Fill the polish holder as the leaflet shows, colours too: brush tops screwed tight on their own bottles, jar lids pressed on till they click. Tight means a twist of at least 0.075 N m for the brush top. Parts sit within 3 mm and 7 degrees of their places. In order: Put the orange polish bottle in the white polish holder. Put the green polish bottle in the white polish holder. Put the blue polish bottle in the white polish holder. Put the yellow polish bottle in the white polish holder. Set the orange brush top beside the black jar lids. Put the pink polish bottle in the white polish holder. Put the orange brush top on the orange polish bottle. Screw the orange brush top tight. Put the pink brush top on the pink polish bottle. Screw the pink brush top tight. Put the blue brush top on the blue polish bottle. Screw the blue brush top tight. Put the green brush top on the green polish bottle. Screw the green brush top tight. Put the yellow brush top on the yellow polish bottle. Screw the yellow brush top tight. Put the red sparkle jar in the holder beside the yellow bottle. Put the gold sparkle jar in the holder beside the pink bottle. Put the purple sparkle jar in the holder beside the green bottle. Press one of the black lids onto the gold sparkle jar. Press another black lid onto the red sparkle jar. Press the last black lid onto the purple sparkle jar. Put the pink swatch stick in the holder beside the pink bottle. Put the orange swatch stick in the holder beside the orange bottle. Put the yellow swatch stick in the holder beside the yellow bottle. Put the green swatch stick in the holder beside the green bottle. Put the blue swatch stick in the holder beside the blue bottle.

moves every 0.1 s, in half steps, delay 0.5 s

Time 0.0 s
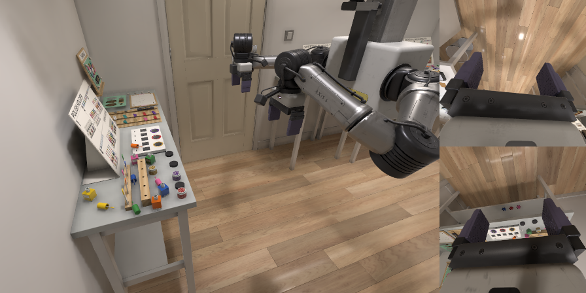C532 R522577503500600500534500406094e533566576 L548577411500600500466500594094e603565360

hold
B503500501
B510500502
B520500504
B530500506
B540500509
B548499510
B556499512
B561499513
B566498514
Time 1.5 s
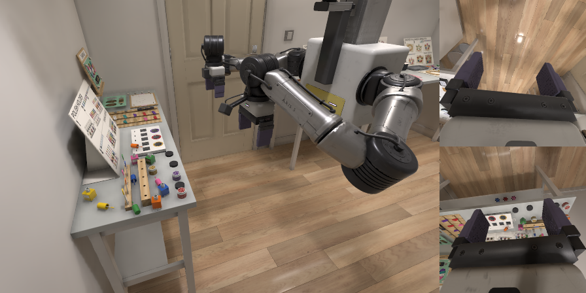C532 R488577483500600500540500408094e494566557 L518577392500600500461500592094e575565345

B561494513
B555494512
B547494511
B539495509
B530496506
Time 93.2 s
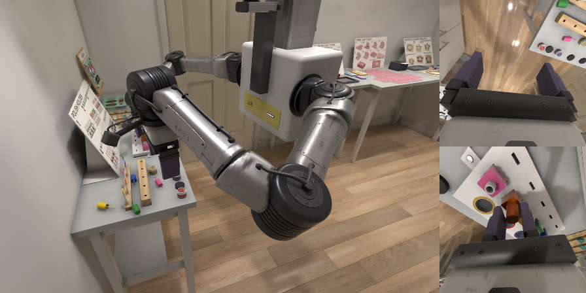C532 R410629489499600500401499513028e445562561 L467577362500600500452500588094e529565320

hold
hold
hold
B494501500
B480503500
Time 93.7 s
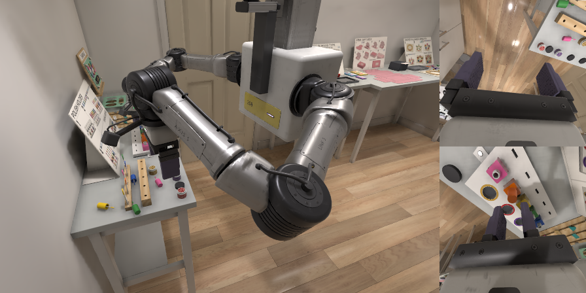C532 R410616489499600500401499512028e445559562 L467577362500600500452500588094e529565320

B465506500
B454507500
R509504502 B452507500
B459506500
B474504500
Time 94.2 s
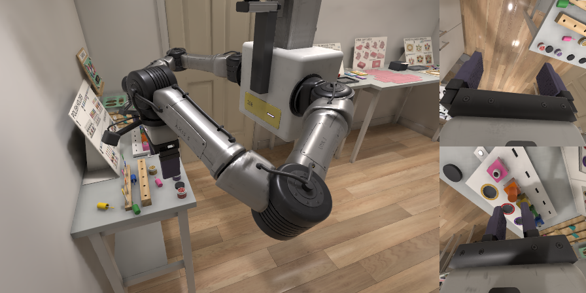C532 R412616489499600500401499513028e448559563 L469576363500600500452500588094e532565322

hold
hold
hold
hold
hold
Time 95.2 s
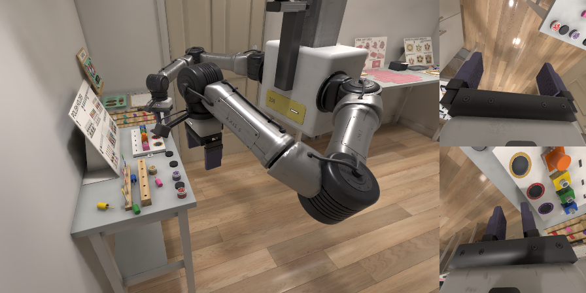C532 R433616497500600500401500512028e468559570 L491577370500600500452500588094e552565329

R504508470503492500500
R507512447503486500500
R511518426503482500500
R514522411504478501500
R515524399506474499500
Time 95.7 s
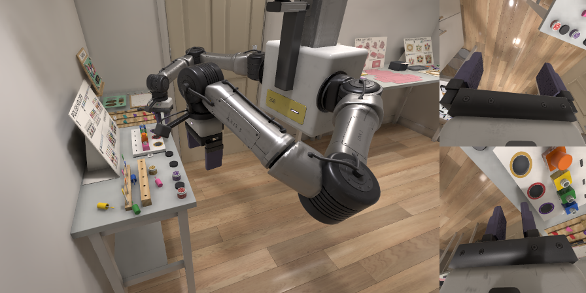C532 R434616496500600500401500512028e468559569 L491577371500600500452500588094e552565329

R516526395506472499500e456508399
R516526392507472501500
R514524395506472502500
R516526395504472501500
R516526395504472501500
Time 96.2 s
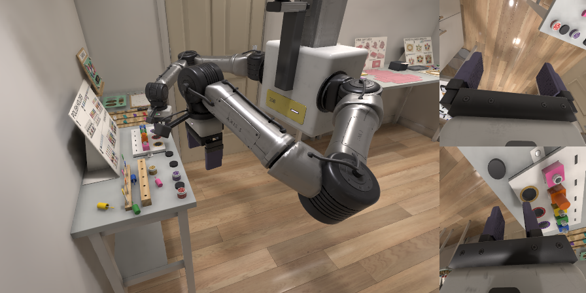C532 R436621476499600504400500494034e458563553 L490577371500600500452500588094e552565329

R516526395506472502500
R515526393505474504500e497512387
R515526396503474503500e505512390
R513522405503476503500e510510400
R512520419503478503500
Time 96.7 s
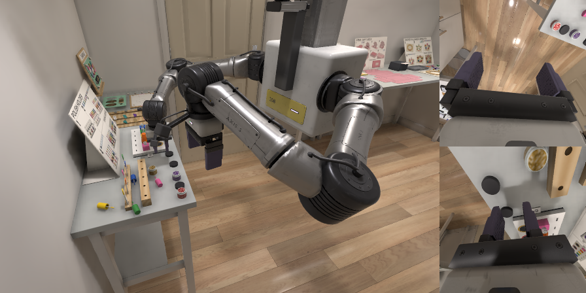C532 R440628448497600509405500469034e450567524 L490577371500600500452500588094e552565329

R508514439503484503500
R505510460502490501500
R502506481499494502500
hold
R500498500
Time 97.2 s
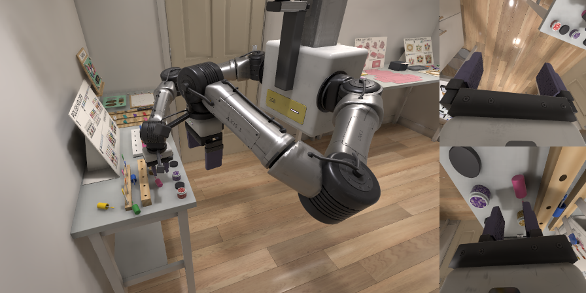C532 R443635423493599512414500448034e451570496 L490577370500600500452500588094e552565329

hold
hold
hold
R499508502
R497518500
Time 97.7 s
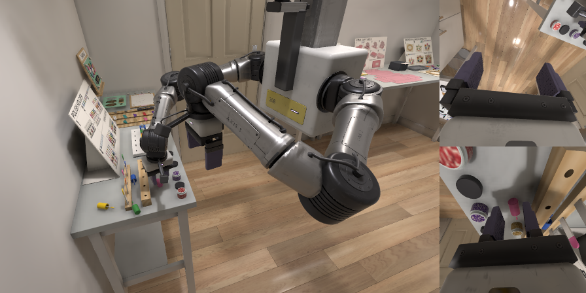C532 R444636417491599512417500444034e452571491 L490577371500600500452500588094e552565329

R498532499500502500500
R500538500
R500534500
R499522502
R500510500
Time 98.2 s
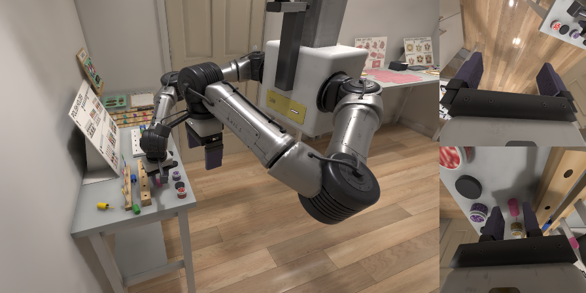C532 R444638417491599512417500444034e453572491 L490577371500600500452500588094e552565329

hold
hold
R500500500501500498477
hold
hold
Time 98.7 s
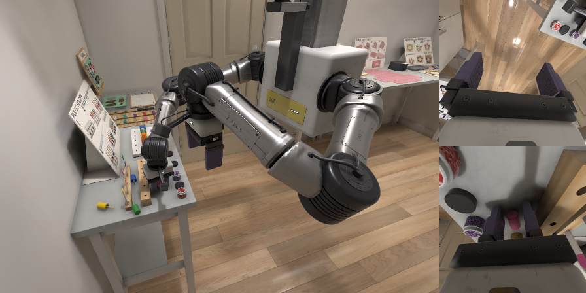C532 R444644417491599512417500444034e454576490 L490577370500600500452500588094e552565329

hold
hold
hold
hold
hold
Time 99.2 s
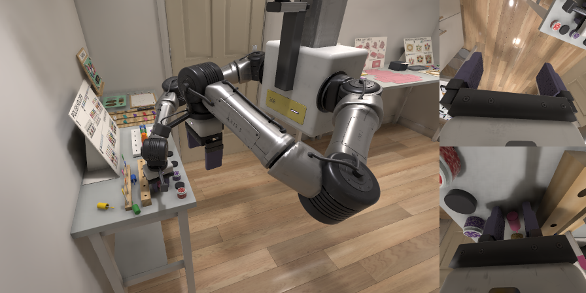C532 R444644417492599513417500444024e454576490 L490577370500600500452500588094e552565329

R499486502
R499470502
R499444502499496502500e490460510
R499422502500486500500
R495410506500468500500
R493416512500450497500
R492434516500436497500
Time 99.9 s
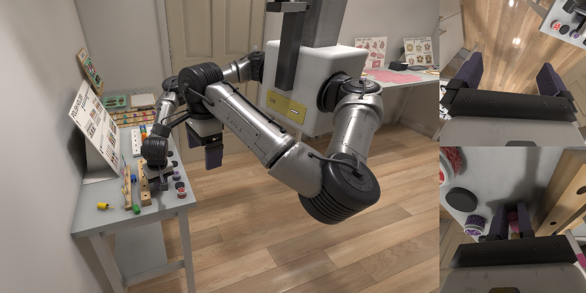C532 R444640417492599513417500444019e453575490 L491577370500600500452500588094e552565329

R492458516500430497500
R492476516500426497500e493476533
R493486518500426497500
R493492518500426497500
R490498518500428497500
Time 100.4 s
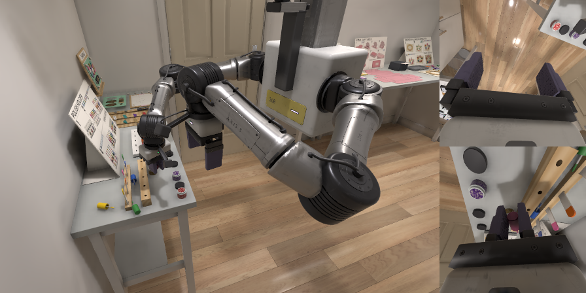C532 R442620420488599508446500416019e450563496 L490577371500600500452500588094e552565329

R492502516500426497500
R493502518500426497500e497496532
R493500518503426497500e499492530
R492498519503426497500e499498523
R493498518501426498500e499498520
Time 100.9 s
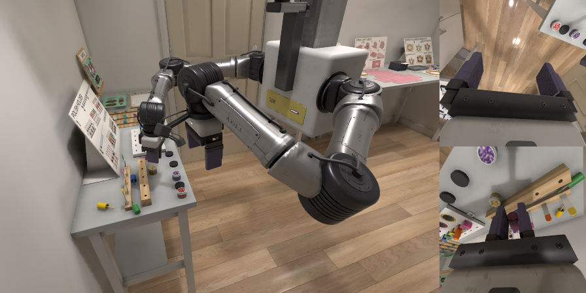C532 R440618424488599500504500400019e449560505 L490577371500600500452500588094e552565329

R493504518501426498500e499500523
R494500521501426498500e499498523
R492498519503426497500
R492500519504426498500
R492500519503426500500
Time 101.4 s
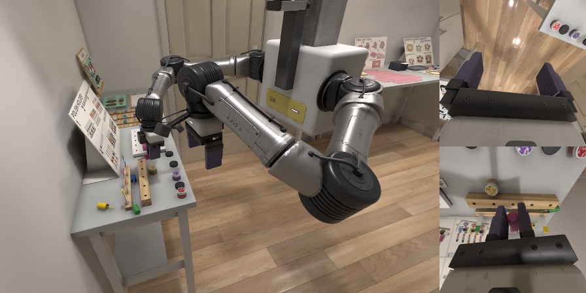C532 R438618429493600494565500424019e449559512 L490577370500600500452500588094e552565329

R494500521503426500500
R494500521503426500500e500492510
R492500519504426501500
R492500519503426503500
R492500519502426501500
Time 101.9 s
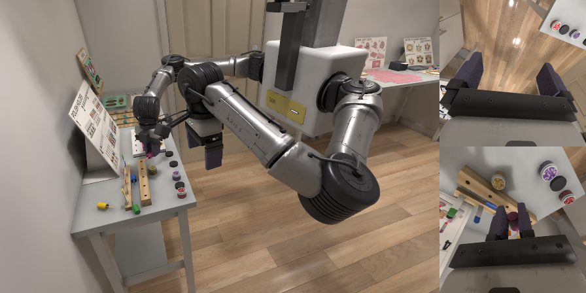C532 R436618435499600494599500489019e449559517 L490577370500600500452500588094e552565329

R492502522504426501500
R491500524505426504500e501492514
R488498524506426508500e501488511
R486498527508428512500e501488514
R485502531510430516500e502490520
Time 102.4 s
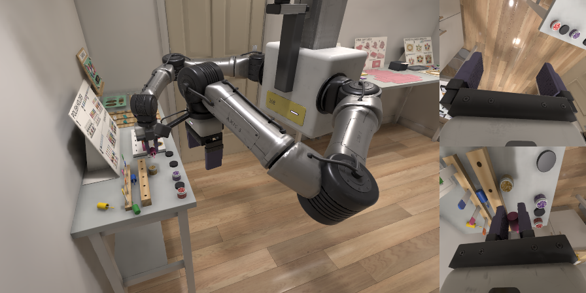C532 R435618439502600496588500547019e449559520 L490577370500600500452500588094e551566329

R482500534509432523500e503486528
R477500538509434530500
R473498540505440541500
R472498544502448548500
R469496547497456557500
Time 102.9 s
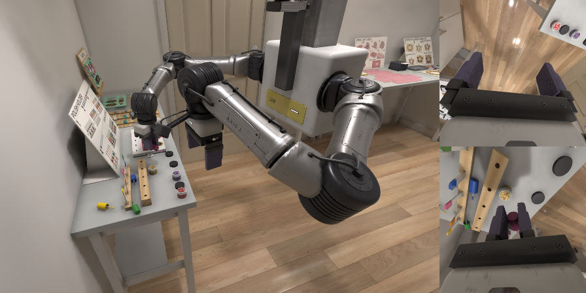C532 R432618446494600502540500592019e449556524 L490577370500600500452500588094e552565329

R468494549494466565500
R468492549488476568500
R468490549484482570500
R468490549483484571500
R469492547481486570500
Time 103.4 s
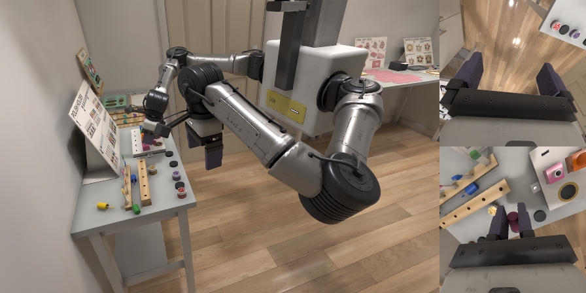C532 R424617459451587493486500599019e452554538 L490577370500600500452500588094e552565329

R473494545480488566500
R477498541479488558500
R484504529484492541500e515524520
R490508518490496525500
R495504506495498512500
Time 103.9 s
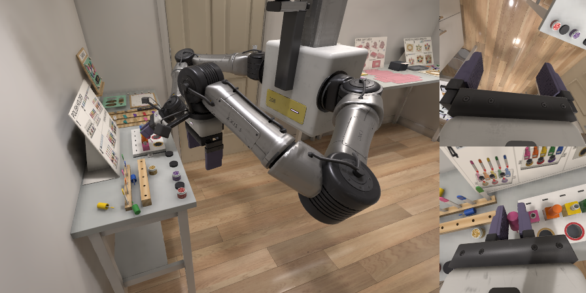C532 R416615471412540474471499596019e460562557 L490577371500600500452500588094e552565329

hold
hold
R500502500
R498506499
R497510500
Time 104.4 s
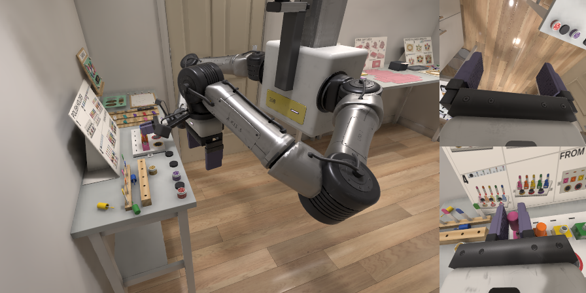C532 R413616477407513466466500594019e464568563 L490577370500600500452500588094e552565329

R497510500
R499512502
R500512500
R500512500
R500512500
R500512500
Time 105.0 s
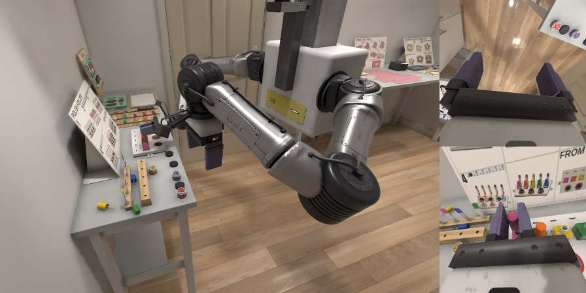C532 R413617477407513466466500594019e464569562 L490577370500600500452500588094e552565329

R500512500
R500512500
R500512500
R500512500
R500510500
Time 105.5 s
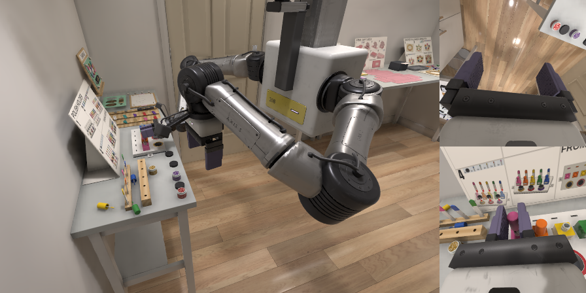C532 R413620477407513466466500594019e463571561 L490577370500600500452500588094e552565329

R500510500
R500512500
R500512500
R502512501
hold
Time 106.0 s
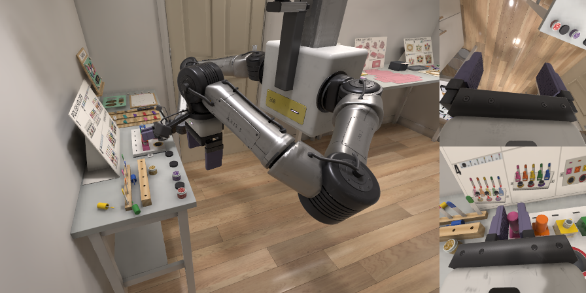C532 R413623477407513466466500594019e463572560 L490577370500600500452500588094e552565329

R500502500
hold
hold
R500500500500500500514
R500500500500500500509
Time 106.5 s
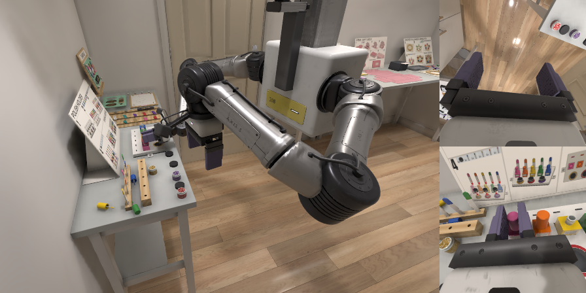C532 R413626477407513466466500594019e463574559 L491577370500600500452500588094e552565329

hold
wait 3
R500500500503500497500
R498504499507500482500
R497508500514500465500
R496510502519500448500e495452503
